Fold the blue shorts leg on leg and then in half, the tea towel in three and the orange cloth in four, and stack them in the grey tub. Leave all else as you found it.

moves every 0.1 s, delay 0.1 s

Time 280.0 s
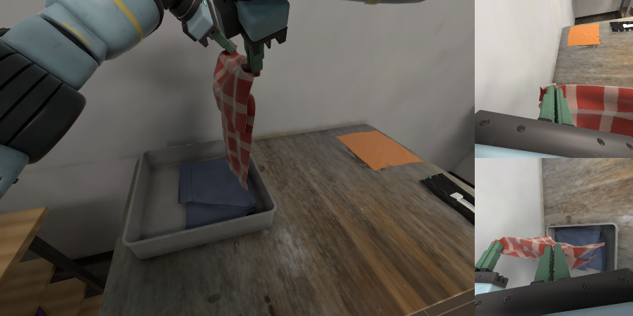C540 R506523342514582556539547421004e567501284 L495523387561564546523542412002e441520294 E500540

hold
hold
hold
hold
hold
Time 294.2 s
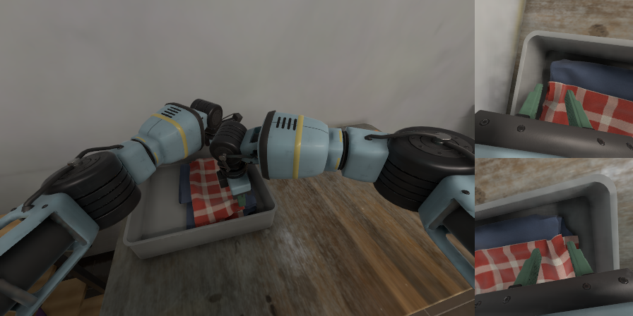C540 R499611336510599511527508404046e563547298 L486609388517591538523534409040e443556297 E500540

R497508508497501501500 L498489498
R496508507497501501500 L498488499
R497509506498501501500 L499488498
R498509504 L500488498
R499509502500500501503 L500488498
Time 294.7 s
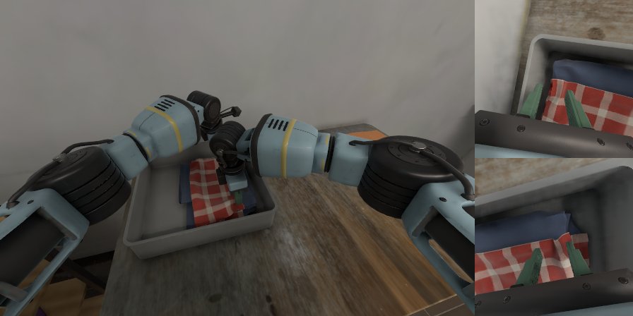C540 R498616340508600506525504403042e559550297 L485603387517591538523534409040e439554298 E500540

R500508501 L500488498
R500508501500500500495 L500488498
R500509500 L500488499
R500509500 L500488499
R500508500 L501488498
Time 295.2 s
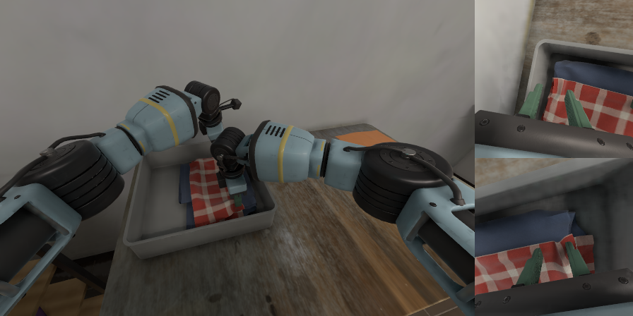C540 R497621341507600505525503403040e558553297 L485596386517591538523534409040e437552298 E500540

R500507500 L501488498
R500506500 L500490499e498492500
R500505500 L500493499
hold
hold
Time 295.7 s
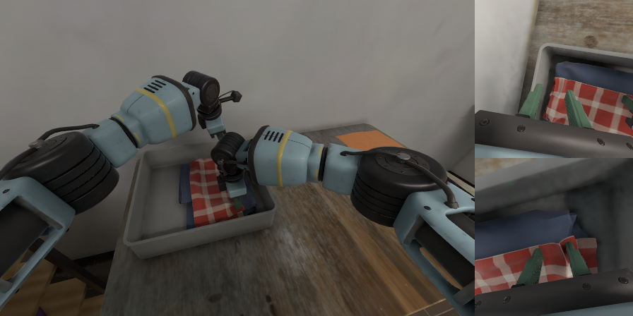C540 R497624341507600506525504403040e557555297 L485590385517591539523534409040e436548299 E500540

hold
hold
R501502499500500500503
R501502498500500500508
R501503498
R501503498499500500506
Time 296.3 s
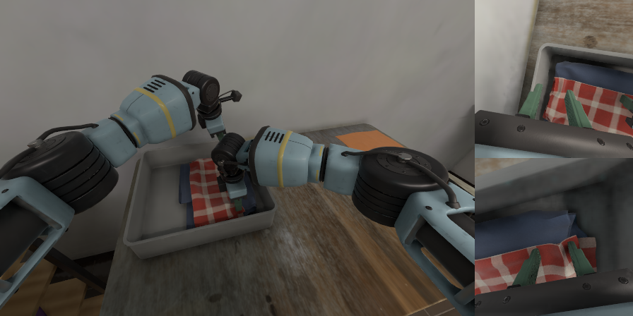C540 R497624341507600506525504403048e558555297 L485590385517591538523534409040e436548298 E500540

R501502497
R501502497500500500505
R502502496
R502502496500500499506
R501502496
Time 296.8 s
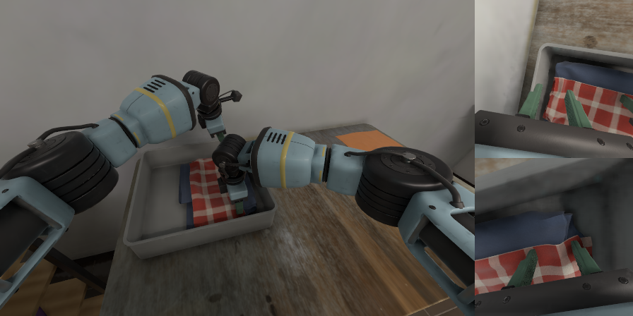C540 R498624339507600506525504403064e559555297 L485590385517591538523534409040e436548298 E500540

R501501497
R501500497499500500500
R501497498
R501494499
R501493500500500500504
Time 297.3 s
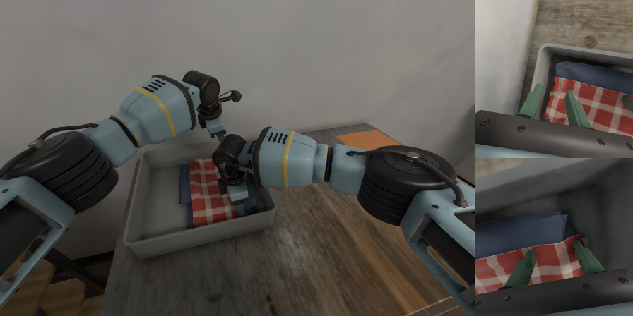C540 R498623338507600505524504403065e560554297 L485590385517591538523534409040e436548298 E500540

R500492500
R500491500500500500497
R499491500
R499492500
R499493500
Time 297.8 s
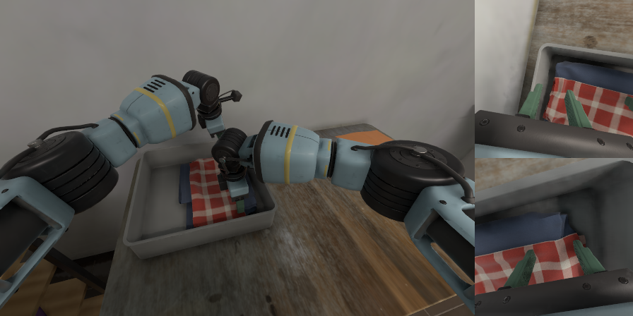C540 R498619338507600506524504403066e561552297 L485590385517591538523534409040e436548298 E500540

R500492500
R501492500501500500500
R500492500501500500497
R500492501501500500507
R500492501
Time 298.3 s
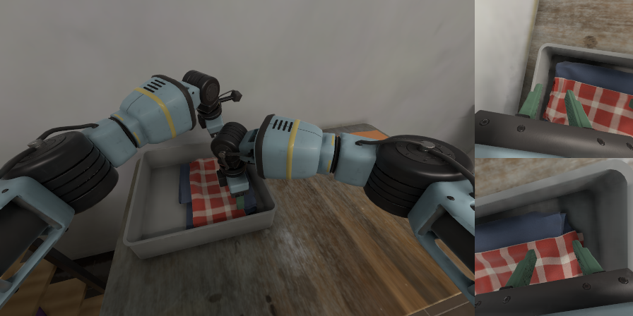C540 R498614338507600507525505403063e561550297 L485590385517591538523534409040e436548298 E500540

R500492500501500500500
R500493500501500501497
R500494501501500501507
R500496501501500500500
hold
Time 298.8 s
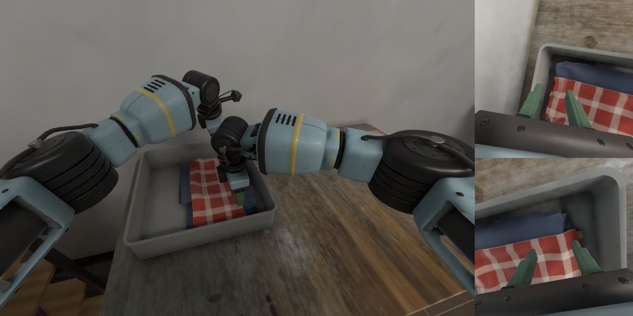C540 R498610338506599508524507403060e562548298 L485590385517591538523534409040e436548298 E500540

hold
R500500500
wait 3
R504490501500497499503 L501497499500497500500
R508480502501494498495 L501495497499493499500
R512469503502491498500 L503492494498488498500
R516463503502488497491 L503491492497485497500
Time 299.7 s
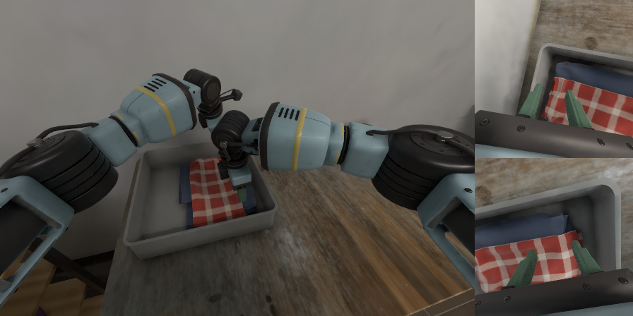C540 R500606339508599510529507404060e564545297 L486589384516591538528533410040e436548298 E500540

R518463505502486497500 L505491491497484497500
R519469505502485497500 L505493491497483497500
R521481506502484496500 L506496490497483497500
R522491506502484496496 L507498488497483496500
R522498506502484497500 L508500488498483496500
